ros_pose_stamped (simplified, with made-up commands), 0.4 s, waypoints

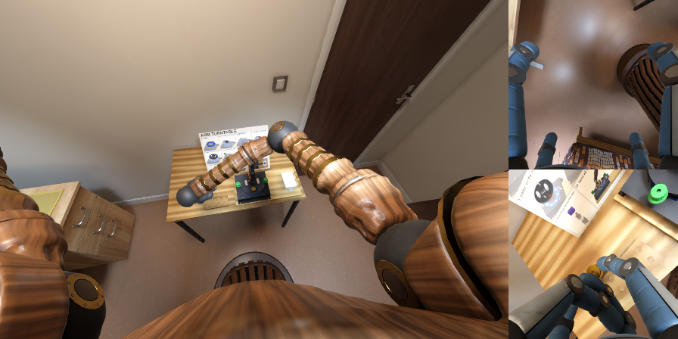R 567 192 161, 58 -6 -82, -81 10 -58, 0, tips 0 33 117, 20 1 183, 0 -6 151, -19 1 182. L 0 673 421, 0 -1 -100, 95 -32 1, 195, tips 0 110 179, 110 0 179, 0 -110 179, -110 0 179. Base. Camera 106 -4 987, 54 -8 -84, -13 -99 0
right_pose: {position: {x: 0.5674, y: 0.1924, z: 0.1613}, orientation: {x: -0.632, y: 0.713, z: -0.222, w: 0.206}}
right_gripper: {position: 0.0000}
right_thumb: {thumb_x: 0.0000, thumb_y: 0.0334, thumb_z: 0.1170}
right_index: {index_x: 0.0201, index_y: 0.0014, index_z: 0.1826}
right_middle: {middle_x: 0.0004, middle_y: -0.0063, middle_z: 0.1515}
right_ring: {ring_x: -0.0194, ring_y: 0.0006, ring_z: 0.1817}
left_pose: {position: {x: 0.0003, y: 0.6733, z: 0.4209}, orientation: {x: 0.813, y: 0.583, z: 0.000, w: 0.004}}
left_gripper: {position: 0.1954}
left_thumb: {thumb_x: 0.0000, thumb_y: 0.1098, thumb_z: 0.1788}
left_index: {index_x: 0.1098, index_y: 0.0000, index_z: 0.1788}
left_middle: {middle_x: 0.0000, middle_y: -0.1098, middle_z: 0.1788}
left_ring: {ring_x: -0.1098, ring_y: 0.0000, ring_z: 0.1788}
base: {forward: 0.0000, left: 0.0000, turn_left: 0.000}

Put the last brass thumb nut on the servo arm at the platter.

right_pose: {position: {x: 0.5238, y: 0.1644, z: 0.2008}, orientation: {x: -0.631, y: 0.714, z: -0.226, w: 0.200}}
right_thumb: {thumb_x: 0.0000, thumb_y: 0.0340, thumb_z: 0.1219}
right_index: {index_x: 0.0110, index_y: 0.0016, index_z: 0.1781}
right_middle: {middle_x: 0.0004, middle_y: -0.0137, middle_z: 0.1451}
right_ring: {ring_x: -0.0115, ring_y: 0.0000, ring_z: 0.1776}
left_pose: {position: {x: 0.0002, y: 0.6732, z: 0.4208}, orientation: {x: 0.813, y: 0.582, z: 0.000, w: 0.004}}
base: {forward: -0.0001, left: 0.0000, turn_left: 0.000}
